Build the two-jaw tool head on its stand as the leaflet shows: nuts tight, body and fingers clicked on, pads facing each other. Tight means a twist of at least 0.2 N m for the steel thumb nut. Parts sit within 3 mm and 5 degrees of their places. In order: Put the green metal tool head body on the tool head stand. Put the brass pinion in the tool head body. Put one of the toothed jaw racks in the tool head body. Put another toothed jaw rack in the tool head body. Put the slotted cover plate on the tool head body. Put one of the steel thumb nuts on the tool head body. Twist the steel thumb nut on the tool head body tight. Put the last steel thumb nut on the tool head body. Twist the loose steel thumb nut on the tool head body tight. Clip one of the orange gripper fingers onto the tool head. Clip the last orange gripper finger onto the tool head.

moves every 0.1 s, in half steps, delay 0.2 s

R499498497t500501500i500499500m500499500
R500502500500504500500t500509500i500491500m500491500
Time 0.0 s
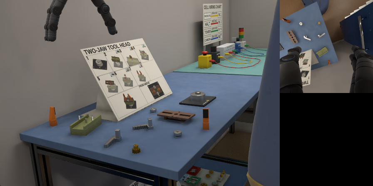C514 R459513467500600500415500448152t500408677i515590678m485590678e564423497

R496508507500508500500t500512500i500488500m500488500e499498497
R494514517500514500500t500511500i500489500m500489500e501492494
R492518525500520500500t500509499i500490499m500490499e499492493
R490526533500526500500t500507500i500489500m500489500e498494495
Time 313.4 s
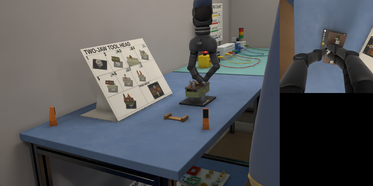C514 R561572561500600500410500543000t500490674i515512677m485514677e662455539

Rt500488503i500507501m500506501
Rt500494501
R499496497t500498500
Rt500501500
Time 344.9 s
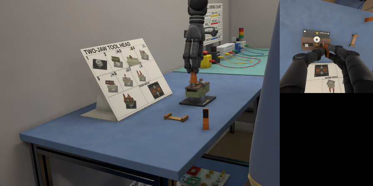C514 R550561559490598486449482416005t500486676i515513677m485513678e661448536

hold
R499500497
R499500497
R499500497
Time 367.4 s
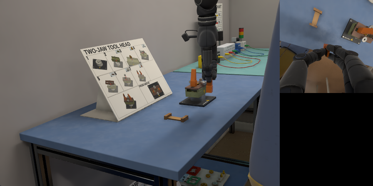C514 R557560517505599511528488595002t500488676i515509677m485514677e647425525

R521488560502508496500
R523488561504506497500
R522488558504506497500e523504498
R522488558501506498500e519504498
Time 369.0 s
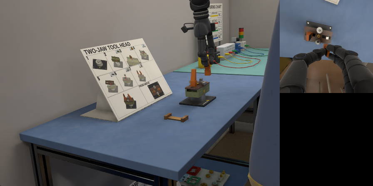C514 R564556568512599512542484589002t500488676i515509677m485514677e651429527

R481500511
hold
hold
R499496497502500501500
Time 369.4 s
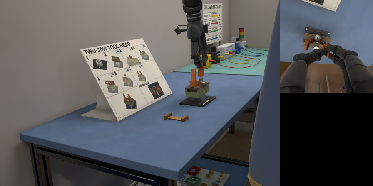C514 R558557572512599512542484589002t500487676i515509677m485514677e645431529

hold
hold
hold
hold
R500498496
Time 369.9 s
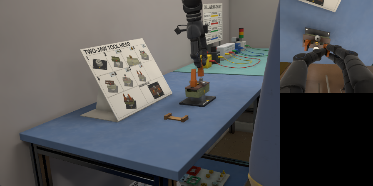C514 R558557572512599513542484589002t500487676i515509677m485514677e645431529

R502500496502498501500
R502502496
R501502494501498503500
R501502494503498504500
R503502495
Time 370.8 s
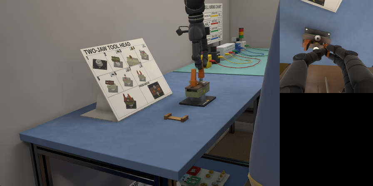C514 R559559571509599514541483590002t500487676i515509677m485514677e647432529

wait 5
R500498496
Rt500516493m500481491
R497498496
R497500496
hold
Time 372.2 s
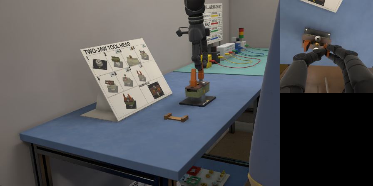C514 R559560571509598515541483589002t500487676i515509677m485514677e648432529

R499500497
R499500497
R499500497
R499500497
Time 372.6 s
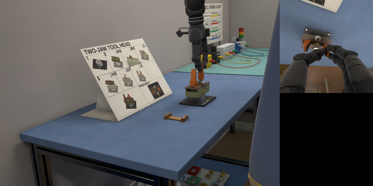C514 R559560571509598515541483589002t500487676i515509677m485514677e648433530

hold
R500500496
R500500496
R499500497
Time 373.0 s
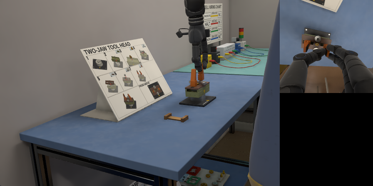C514 R559561571509598515541483589002t500487676i515509677m485514677e648433530

R499500497
R499502497
hold
R499500497
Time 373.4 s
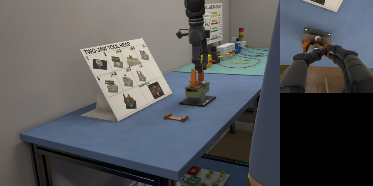C514 R559562571509598515541483589002t500487676i515509677m485514677e648433530

R499500497
R499500497e496502500
R499500497
R500500496
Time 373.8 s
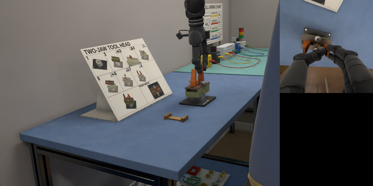C514 R559563571509598515541483589002t500487676i515509677m485514677e647434530

R500500496
R500500496
R499500497
R499502497
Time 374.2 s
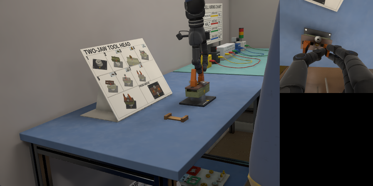C514 R559563571509598515541483589002t500487676i515509677m485514677e647434530

hold
R501502498
R499496497
hold
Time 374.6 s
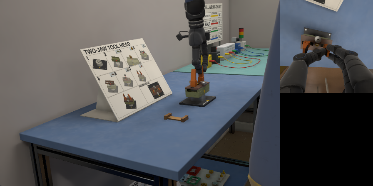C514 R559564571509598515541482589001t500488676i515509677m485514677e647434530

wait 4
R499498497
R499500497
R499502497
hold
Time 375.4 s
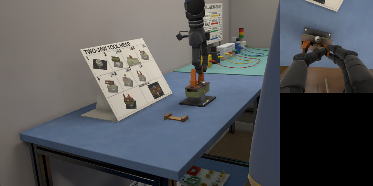C514 R559564571509598515541483589001t500488676i515509677m485514677e647434530

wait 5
R500500496
R500496496
R499494497
R497492496
hold
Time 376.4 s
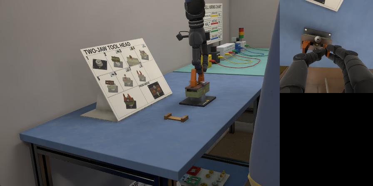C514 R559564571509598515541483589001t500488676i515509677m485514677e647434530

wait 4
R500494496
R500496496
hold
Rt500515493m500480490
hold
hold
Rt500508497i500497499m500490496
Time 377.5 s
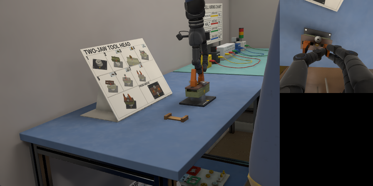C514 R559564571509598515541483589001t500488676i515509678m485514677e647434530

Rt500501500i500499500m500499500
Rt500498500i500502500m500501500
Rt500497500i500503500m500502500
Rt500496499i500504499m500503499
Ri500504500
Ri500504500m500503499
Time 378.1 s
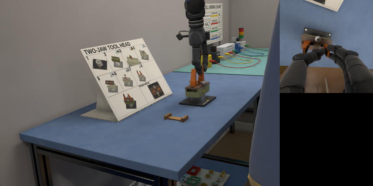C514 R559563571509598515541483589007t500485676i515511678m485517678e647434530

Ri500504500
Ri500503500m500501500
Rm500497500
Ri500500501
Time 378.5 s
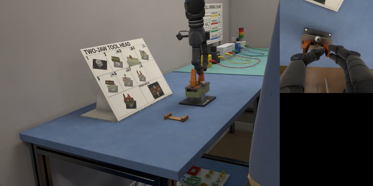C514 R559563571509598515541483589013t500482676i515515677m485520677e647434530

Ri500499500
R499494497
R499490497
R499484497i500499500
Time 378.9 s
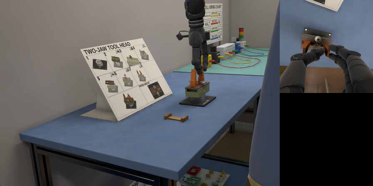C514 R559563571509598515541483589012t500482676i515516678m485517677e647434530

R499478497
R500472496
R497470496t500499500i500501500
R497470496t500498501i500503500m500501501
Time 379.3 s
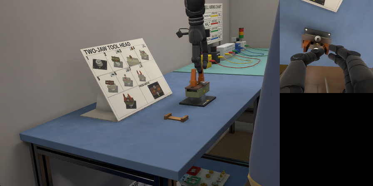C514 R559561571509598515541483589011t500482676i515516678m485517677e648433529

R499472497
R501476498m500501501
R499482497m500501500
R499488497
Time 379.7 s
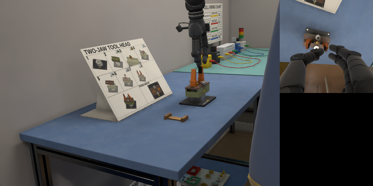C514 R559555571509598515541483589014t500481676i515518678m485518678e648430528

hold
R499496497
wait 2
R499486493496502503500t500491500i500509500m500509500
R497476489490504506500t500482500i500517500m500517500
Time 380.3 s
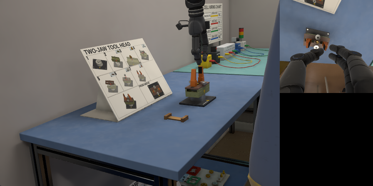C514 R559553571509598515541483589015t500481676i515518678m485518678e649429527

R497466485487506509500t500475500i500524500m500524500
R496460478483508511500t500475500i500526500m500526500e529502497
R490458466484508510500
R485460454489506508500
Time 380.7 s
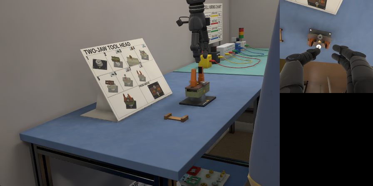C514 R558549569505599509544490589045t500465677i515532678m485532678e652429527

R481468441494504504500m500504500
R480476434497504501500
R477478430500504500500t500499500
R478480428500504500500
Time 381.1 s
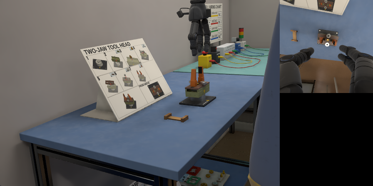C514 R556541560500600500549500587079t500449677i515550678m485550678e657428525

R476480427498504499500
R476482429498504499500
R475482426498504499500e486486493
R475480426497504501500e487484491
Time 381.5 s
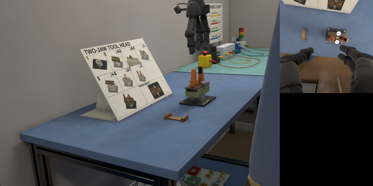C514 R551537545500600501551499586080t500448677i515550678m485550678e656425523

R479482431497504501500
R482484439
R486488457500502500500
R490492468
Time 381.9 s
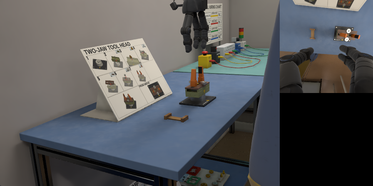C514 R546534530500600500554500584080t500448677i515550678m485550678e652421521

R494494481
hold
hold
hold
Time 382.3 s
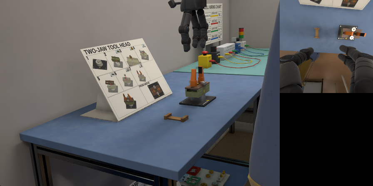C514 R544533523500600501555499584080t500448677i515550678m485550678e651419520

hold
hold
hold
hold
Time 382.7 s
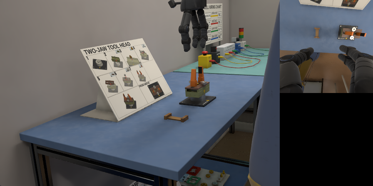C514 R544532523500600500555500584080t500448677i515550678m485550678e651420520

hold
hold
hold
hold
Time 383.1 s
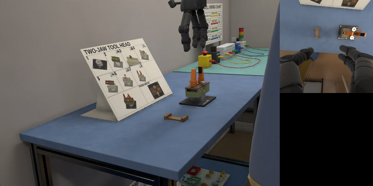C514 R544532523500600500555500584080t500448677i515550678m485550678e651420520

hold
hold
hold
hold
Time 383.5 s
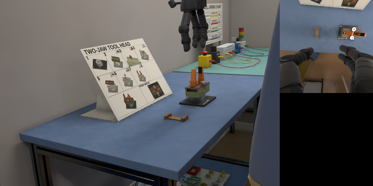C514 R544532523500600500555500584080t500448677i515550678m485550678e651420520

done
